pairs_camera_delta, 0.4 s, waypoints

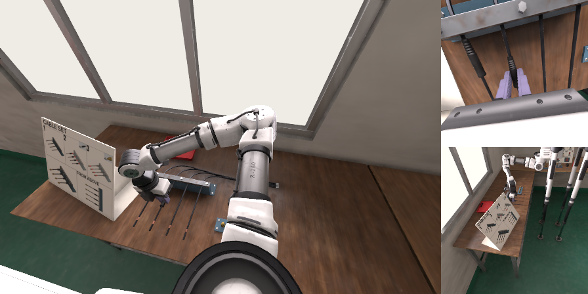R -215 201 617, 15 69 71, 97 6 -25, 14. Base. Camera 1406, 0 -70 -71

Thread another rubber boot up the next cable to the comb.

position x=+10 y=-28 z=+28 rotation rx=+0.4 ry=-0.3 rz=-0.3 grip=-5 | base forward=+0 left=+0 turn_left=+0.0
